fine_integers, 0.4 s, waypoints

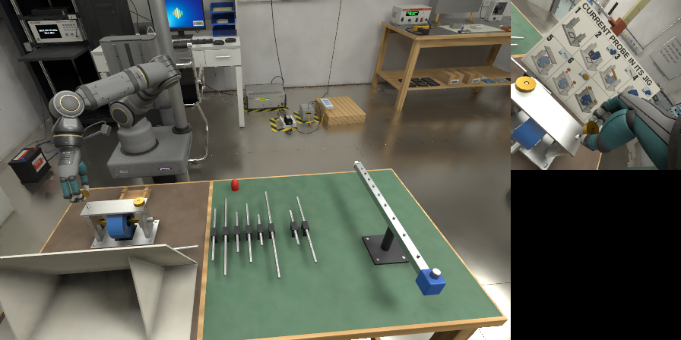R 516 4 170, 0 0 -100, 100 -3 0, 21, tips 12 22 105, 18 55 105, 3 56 106. Base. Camera 1095 401 637, -80 5 -60, 9 100 -2
51618,408,17033,22494,21884,-7,2147,1249,2163,10458,1767,5515,10526,346,5625,10568,0,0,0

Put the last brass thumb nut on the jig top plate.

51625,448,16577,22322,22048,54,626,1267,2980,10266,1733,4970,10409,353,5259,10398,2,-10,0
